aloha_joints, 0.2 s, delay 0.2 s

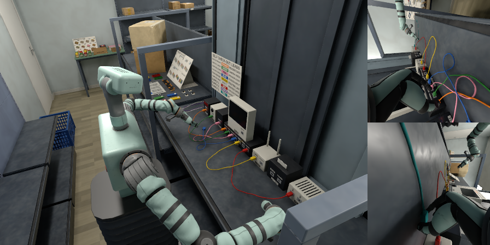R joints 25 58 -21 74 130 -66 -109, 534 -374 11, 70 9 -71, -13 99 0, 15, tips 12 20 105, 13 59 105, 5 36 62. L joints 15 72 -19 130 69 -53 -22, 436 259 115, 67 18 -72, -25 97 1, 14, tips 13 -20 104, 13 -58 105, 5 -36 62. Torso joints 387. Base. Camera -6 -838 882, 27 80 -53, 93 -36 -7
[0.261, 1.257, -0.327, 2.275, 1.211, -0.920, -0.384, 0.18, 0.013, -0.020, 0.104, 0.013, -0.058, 0.105, 0.005, -0.036, 0.062, 0.437, 1.010, -0.369, 1.284, 2.267, -1.147, -1.901, 0.19, 0.012, 0.020, 0.105, 0.013, 0.059, 0.105, 0.005, 0.036, 0.062, 0.387, 0.000, 0.000, 0.000]

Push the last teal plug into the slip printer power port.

[0.261, 1.256, -0.327, 2.275, 1.211, -0.920, -0.384, 0.17, 0.012, -0.020, 0.104, 0.013, -0.058, 0.105, 0.005, -0.037, 0.062, 0.437, 1.010, -0.369, 1.285, 2.267, -1.147, -1.900, 0.04, 0.013, 0.028, 0.105, 0.013, 0.051, 0.105, 0.005, 0.036, 0.062, 0.387, 0.000, 0.000, 0.000]
